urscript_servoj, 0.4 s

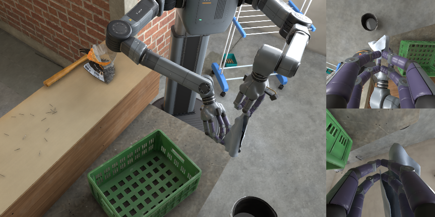R joints 83 52 -99 107 -134 46 145, 688 -86 209, 65 22 -73, -32 95 -1, 0, tips 22 -5 177, 22 8 177, -22 9 178, -22 -9 178. L joints 93 11 -75 53 -97 104 -19, 703 -35 431, 0 -1 -100, 48 -88 1, 0, tips 22 11 175, 22 -8 174, -22 -7 174, -22 7 174. Torso joints 763. Camera 1405 -593 1354, -62 19 -76, 22 97 7
servoj([1.4529, 0.9068, -1.7366, 1.8632, -2.3436, 0.8059, 2.5389]) # right
rq_move(255) # right
set_thumb([0.022, -0.005, 0.177]) # right
set_index([0.022, 0.008, 0.177]) # right
set_middle([-0.022, 0.009, 0.178]) # right
set_ring([-0.022, -0.009, 0.178]) # right
servoj([1.6159, 0.1857, -1.3065, 0.9285, -1.6959, 1.8116, -0.3378]) # left
rq_move(255) # left
set_thumb([0.022, 0.011, 0.175]) # left
set_index([0.022, -0.008, 0.174]) # left
set_middle([-0.022, -0.007, 0.174]) # left
set_ring([-0.022, 0.007, 0.174]) # left
set_torso([0.763])

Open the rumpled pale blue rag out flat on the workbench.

servoj([1.5108, 1.0147, -1.7665, 1.8578, -2.0297, 0.8412, 2.1741]) # right
set_thumb([0.022, 0.009, 0.170]) # right
set_index([0.022, -0.016, 0.166]) # right
set_middle([-0.022, -0.015, 0.166]) # right
set_ring([-0.022, 0.016, 0.166]) # right
servoj([1.5805, 0.1316, -1.3286, 0.8636, -1.7156, 1.7592, -0.3044]) # left
set_thumb([0.022, 0.000, 0.170]) # left
set_index([0.022, 0.007, 0.167]) # left
set_middle([-0.022, 0.006, 0.168]) # left
set_ring([-0.022, -0.007, 0.167]) # left
